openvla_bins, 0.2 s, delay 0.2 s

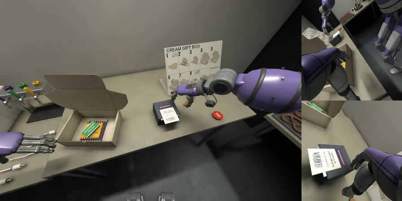R 158 9 532, 3 56 83, -82 -46 34, 63, tips 15 8 125, 21 86 125, 4 86 125, -12 86 121. L -418 188 347, 0 64 77, -97 20 -16, 96, tips 15 22 117, 21 -116 118, 4 -117 119, -12 -118 116. Base. Head 0 50. Camera 519, 0 -64 -76

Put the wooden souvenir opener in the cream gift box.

153 115 149 124 128 136 167 128 128 128 128 128 128 128 128 128 128 128 128 128 128 128 128 128 128 255 128 128 128 128 128 128 128 128 128 128 128 128 128 128 128 128 128
